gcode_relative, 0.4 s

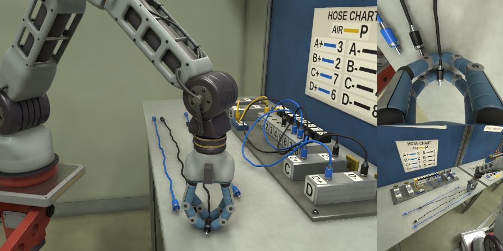R 109 -549 16, 1 0 -100, 8 -100 0, 1, tips 18 -8 148, 18 9 148, -18 12 146, -18 -13 146. Base. Camera -469 -620 402, 93 18 -32, 19 -98 0

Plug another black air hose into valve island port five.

G91 G1 X17.5 Y0.1 Z57.7 A-8.3 B1.9 C-5.4 S0.0
